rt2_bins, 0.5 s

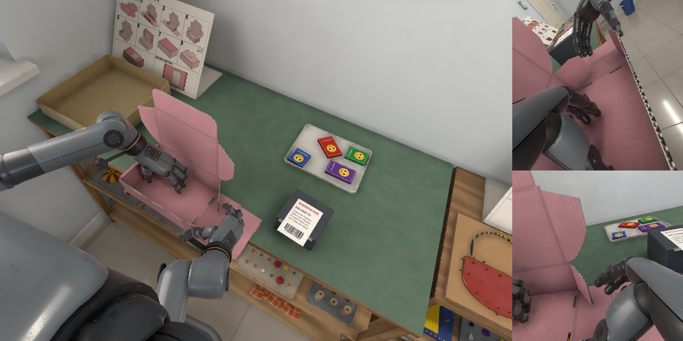R 385 -71 57, 33 65 -68, 89 -46 -2, 87, tips 16 -6 123, 28 97 125, 6 98 125, -17 98 121. L 450 125 18, 1 -2 -100, -16 99 -2, 82, tips 17 2 125, 28 -96 125, 6 -97 125, -17 -97 121. Base. Camera 90 -268 773, 56 18 -81, 39 -92 7

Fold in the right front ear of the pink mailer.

0 146 148 129 147 122 152 44 128 126 128 128 123 128 128 123 128 129 123 128 128 128 128 128 128 128 78 129 120 128 127 135 129 128 137 127 128 128 128 128 128 128
